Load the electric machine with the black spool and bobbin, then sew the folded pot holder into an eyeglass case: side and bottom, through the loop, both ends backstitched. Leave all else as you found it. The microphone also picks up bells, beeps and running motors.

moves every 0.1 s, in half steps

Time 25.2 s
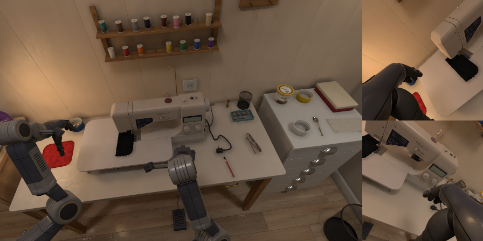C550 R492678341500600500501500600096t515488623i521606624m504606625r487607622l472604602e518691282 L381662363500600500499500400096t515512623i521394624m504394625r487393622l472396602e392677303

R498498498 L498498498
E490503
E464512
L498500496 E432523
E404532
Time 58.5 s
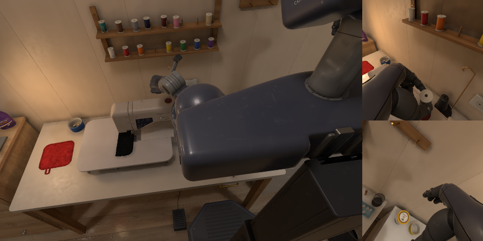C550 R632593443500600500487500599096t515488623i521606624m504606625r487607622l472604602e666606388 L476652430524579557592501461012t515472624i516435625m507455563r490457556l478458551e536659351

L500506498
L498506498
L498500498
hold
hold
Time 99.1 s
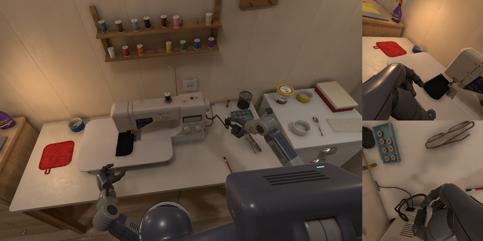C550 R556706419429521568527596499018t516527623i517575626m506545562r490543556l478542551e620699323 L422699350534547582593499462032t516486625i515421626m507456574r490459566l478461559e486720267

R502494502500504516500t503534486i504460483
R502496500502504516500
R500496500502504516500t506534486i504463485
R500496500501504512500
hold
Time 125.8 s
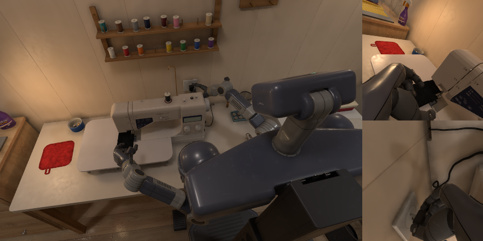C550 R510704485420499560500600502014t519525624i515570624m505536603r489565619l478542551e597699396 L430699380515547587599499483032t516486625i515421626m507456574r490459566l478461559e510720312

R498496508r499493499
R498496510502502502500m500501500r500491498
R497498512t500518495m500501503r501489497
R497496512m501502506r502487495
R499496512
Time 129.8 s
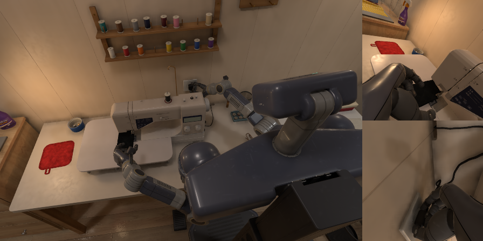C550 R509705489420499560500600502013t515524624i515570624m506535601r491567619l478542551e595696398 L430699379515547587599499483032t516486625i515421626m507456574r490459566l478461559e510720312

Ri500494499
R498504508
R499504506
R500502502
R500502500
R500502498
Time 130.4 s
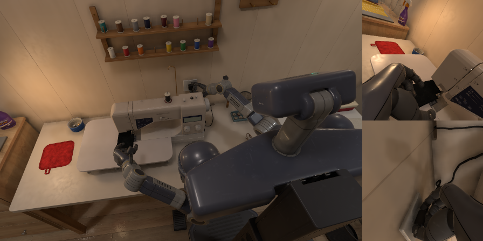C550 R509705489420499560500600502013t515525624i515570624m506535601r491567619l478542551e595696398 L430699380515547587599499483032t516486625i515421626m507456574r490459566l478461559e510720312

hold
R499502496
R500502492
hold
hold
Rm500501501
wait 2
Rt501509498i500497499r500498499
Rt499500500i500499500m499500500r500500501
Rt500498500i500502500m499500500r500500501
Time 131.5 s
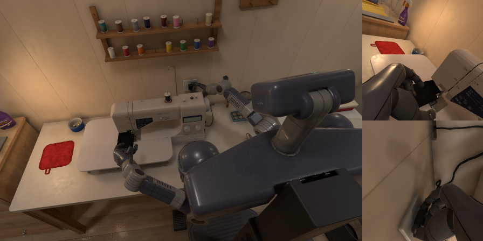C550 R509705488420499560501600502015t516524624i516571624m506535602r492567619l478542551e595697398 L430699380515547587599499483032t516486625i515421626m507456574r490459566l478461559e510720312

Rt500498500i500503500m501500500r500501500
R499502496t500497500i499505500m501500500r500500499
Rt499491500i499511501m501500492r498484488l500499502
Rt499488500i499514501m500502486r497472471l500499504
Rt499492500i498515501m500505481r498477464l500499504
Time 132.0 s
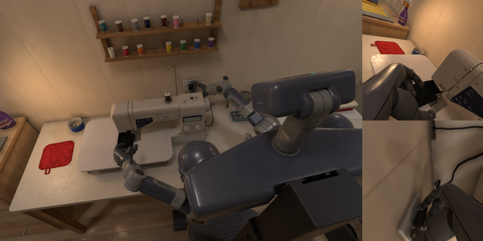C550 R509705488420500560501600502025t516516624i516576625m506535596r490557612l478541552e595697398 L430699380515547587599499483032t516486625i515421626m507456574r490459566l478461559e510720312

Rt500497500i499512500m500506485r500488468l500499505
R505498497i499509500m500505489r501497482l501499504
R518498494m500503495r501499490l501499503
R531498490m500502497
R539494490i500495500l500500501
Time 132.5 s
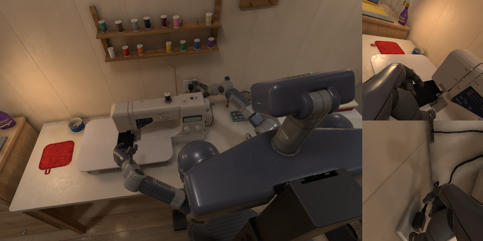C550 R511705487420500560501600501041t515511624i515591625m506542576r490539572l479539559e597699396 L430700380515547587599499483032t516486625i515421626m507456574r490459566l478461559e510720312

R544494487i500492500m500501499r500502495
R551496480i500493500r500501496
R556498477i500496500r500501497
R556498477e534522477
R554498477e533520479
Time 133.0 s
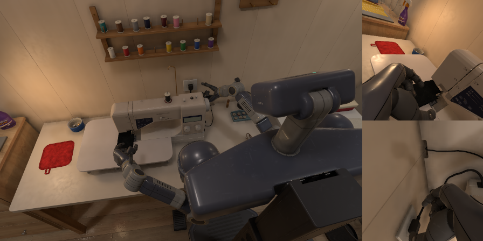C550 R526705482420500560501600501037t515511624i515582625m506543574r490540567l479539559e605705391 L430699380515547587599499483032t516486625i515421626m507456574r490459566l478461559e510720312

R550498476
R546500477
R537500481
R528498484
R517498489
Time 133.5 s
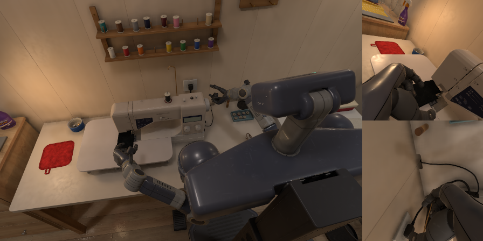C550 R537705477420500560501600501037t515511624i515582625m506543574r490540567l479539559e611710384 L430699380515547587599499483032t516486625i515421626m507456574r490459566l478461559e510720312

hold
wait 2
Rt506503501i500505500m500500501
Rt532521498i502522497m499501517r500499507l500500502
Rt551544484i506540488m497533547r498512537l500500516
Rt545563466i508546478m498587540r493557552l492525542
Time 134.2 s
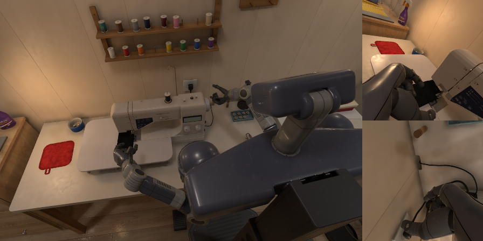C550 R538705477420500560500600501031t549531622i517606622m505548599r490539581l479538565e611710384 L430699380515547587599499483032t516486625i515421626m507456574r490459566l478461559e510720312

Rt514568455i509536477m499603505r493599523l480568534
Rt490551464i507520485m501573479r495588492l478579506
Rt488524482i504508492m501521488r500538485l489551487
Rt493506496i500497503m500501499r500508493l499515490
Rt498491507i493474520m499476514r500491506l501503497
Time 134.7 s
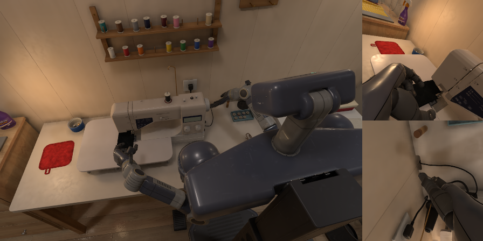C550 R538705477420500560501600501030t563601575i527642599m504648608r483637605l459617591e611710384 L430699380515547587599499483032t516486625i515421626m507456574r490459566l478461559e510720312

Rt492478514i490442529m499427512r502453515l502482510
Rt481465512i493420520m502404477r506413494l511441508
Rt469458500i497439506m503430455r507419456l517425478
Rt471466493m503472458r504456449l514447459
Rt481479493m501495482l509483464
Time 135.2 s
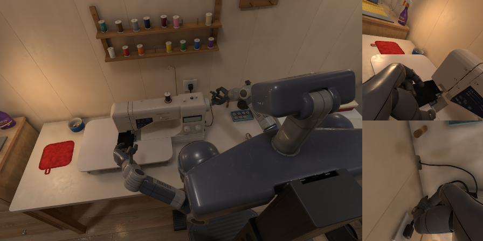C550 R538705477420500560500600501000t535560586i516556627m506546586r489542584l472544585e611710384 L430699380515547587599499483032t516486625i515421626m507456574r490459566l478461559e510720312

Ri501496499m500499494
Rt497498498i501496499r500500497l501500495
R506500493503498497500t499499499i500496499m500500499
R511502486508496493500t499499499l500500499
R514504481510494492500
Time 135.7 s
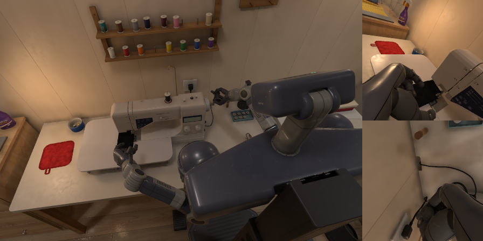C550 R539705475419500559503600504000t522545581i517548625m506544575r490540566l478538560e612711383 L430699380515547587599499483032t516486625i515421626m507456574r490459566l478461559e510720312

R515506479510494490500
R516506481510494490500
R516506481510492490500
R517506479513492488500
R515508479513492488500
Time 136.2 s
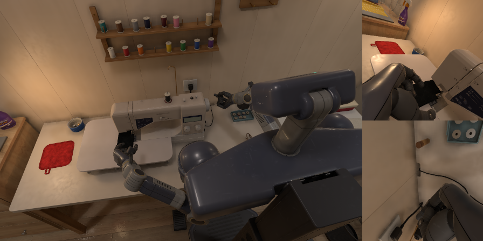C550 R543707470415502553512598515000t522545581i517548625m506544575r490540566l478538559e614714377 L430699380515547587599499483032t516486625i515421626m507456574r490459566l478461559e510720312

R515506477513492488500
R513506476515492487500
R513508476516490485500
R512510474516490485500
R512512472516490485500
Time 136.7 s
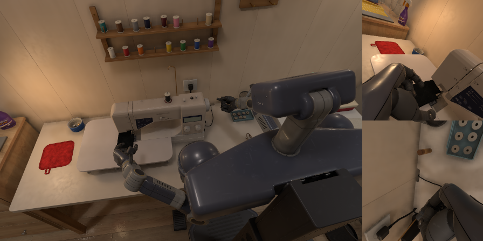C550 R546710464412507546523593530000t522545581i517548625m506544575r490540566l478538559e615717369 L430699380515547587599499483032t516486625i515421626m507456574r490459566l478461559e510720312

R512512472516490485500
R510512472518490483500
R510514472518488483500
R508514471518488483500
R506512471520488482500
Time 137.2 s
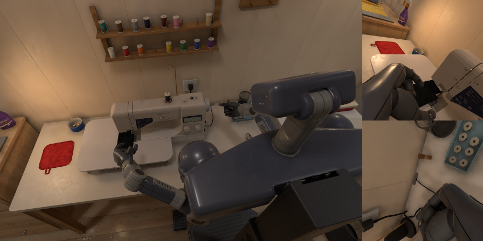C550 R549713456409513539531583546000t522545581i517548625m506544575r490540566l478538559e616720359 L430699380515547587599499483032t516486625i515421626m507456574r490459566l478461559e510720312

R502512472520488482500
R502514472520488482500
R500514471520488482500
R498516471520488482500
R496516472521488480500
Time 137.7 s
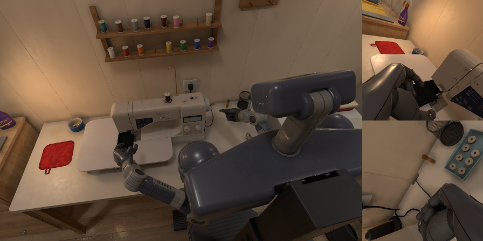C550 R549718449408522532538566565000t522545581i517548625m506544575r490540566l478538559e614721347 L430699380515547587599499483032t516486625i515421626m507456574r490459566l478461559e510720312

R494516472519488479500
R492518472518488481500
R489516473518488483500
R485514474518488483500
R485516476518488483500
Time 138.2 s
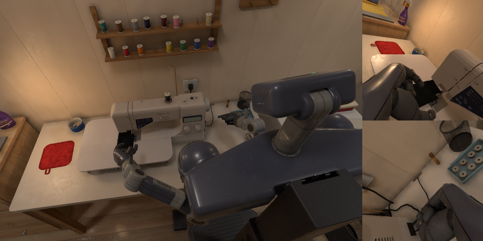C550 R546724440410534526540543581000t522545581i517548625m506544575r490540566l478538559e613721337 L430699380515547587599499483032t516486625i515421626m507456574r490459566l478461559e510720312

R487516477517488485500
R484516478517490485500
R484516480516490485500
R483514482513490486500
R483512482513492486500
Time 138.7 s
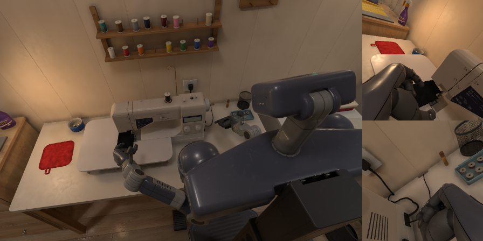C550 R542728435412543523536526590000t522545581i517548625m506544575r490540566l478538559e612720331 L430699380515547587599499483032t516486625i515421626m507456574r490459566l478461559e510720312

R483512482515492489500
R483512484513492488500
R483510484513494488500
R481510484512494490500
R483512486510492490500
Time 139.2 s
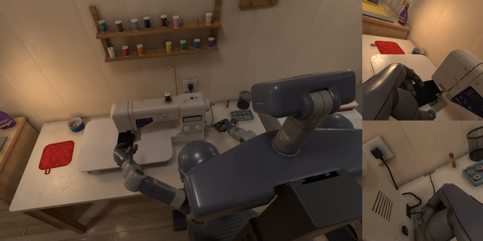C550 R537732431417550523531509595000t522545581i517548625m506544575r490540566l478538559e613719328 L430699380515547587599499483032t516486625i515421626m507456574r490459566l478461559e510720312

R482512488510492490500
R484512488510494490500
R488508489508496493500e493498492
hold
hold
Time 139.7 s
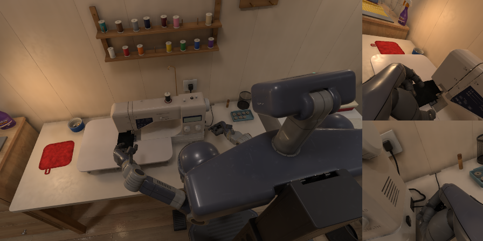C550 R533735428419555522526500596000t522545581i517548625m506544575r490540566l478538559e612719327 L430699380515547587599499483032t516486625i515421626m507456574r490459566l478461559e510720312

hold
R500500498
R496502499
R494504501
R493504503
R491504502
